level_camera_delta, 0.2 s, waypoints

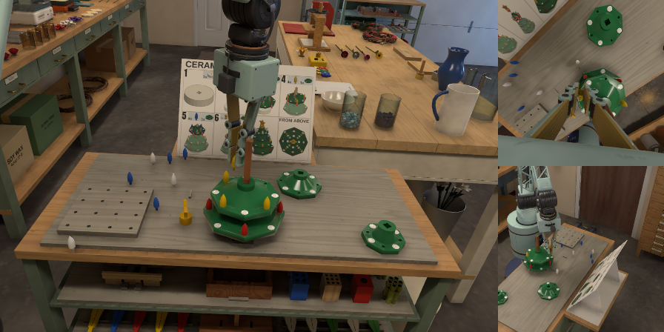R 3 454 788, -3 100 1, 69 3 -72, 12. Camera 613, 3 52 85, 100 -6 0

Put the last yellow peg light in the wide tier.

R553500481499499497496
